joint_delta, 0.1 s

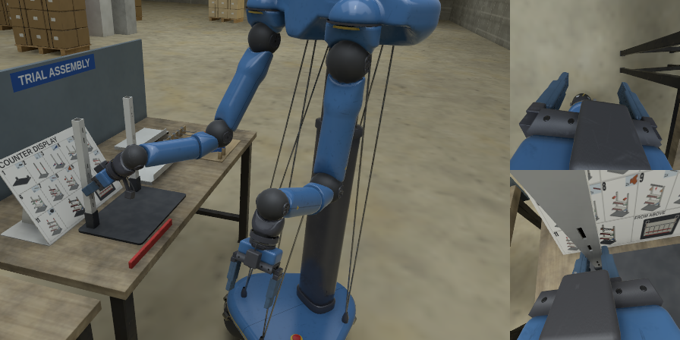R joints -12 26 69 -45 -68 64, 705 -235 893, 55 -55 -63, -71 -70 0, 25. L joints 26 0 112 0 -91 6, 462 396 860, 31 14 -94, 51 -86 4, 94. Torso joints 686. Base. Camera 855 1041 1537, -47 -77 -42, -86 50 4

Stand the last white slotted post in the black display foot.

R500499502501499499530 B500500500
